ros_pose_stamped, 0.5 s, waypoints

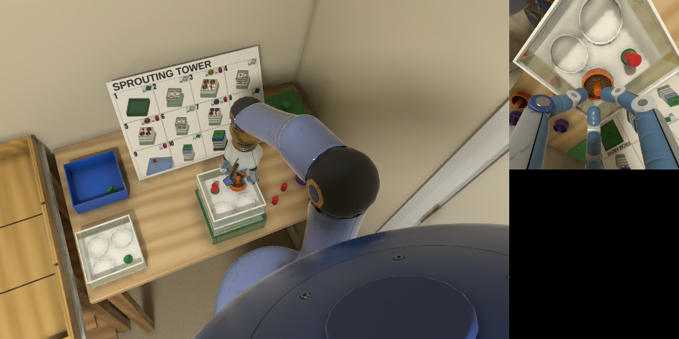R 403 1 155, 1 0 -100, 97 25 1, 19, tips 0 -18 147, 16 9 147, -15 9 146. Base. Camera -35 242 1047, 42 -27 -86, -41 -91 9
pose: {position: {x: 0.4027, y: 0.0012, z: 0.1555}, orientation: {x: 0.614, y: 0.790, z: 0.001, w: 0.003}}
gripper: {position: 0.0194}
thumb: {thumb_x: 0.0000, thumb_y: -0.0175, thumb_z: 0.1467}
index: {index_x: 0.0156, index_y: 0.0086, index_z: 0.1472}
middle: {middle_x: -0.0154, middle_y: 0.0086, middle_z: 0.1464}
base: {forward: 0.0000, left: 0.0000, turn_left: 0.000}

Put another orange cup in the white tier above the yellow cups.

pose: {position: {x: 0.3664, y: -0.0982, z: 0.1493}, orientation: {x: 0.560, y: 0.828, z: 0.001, w: 0.000}}
gripper: {position: 0.0189}
thumb: {thumb_x: 0.0000, thumb_y: -0.0176, thumb_z: 0.1467}
index: {index_x: 0.0158, index_y: 0.0086, index_z: 0.1472}
middle: {middle_x: -0.0153, middle_y: 0.0087, middle_z: 0.1464}
base: {forward: 0.0004, left: -0.0004, turn_left: 0.001}
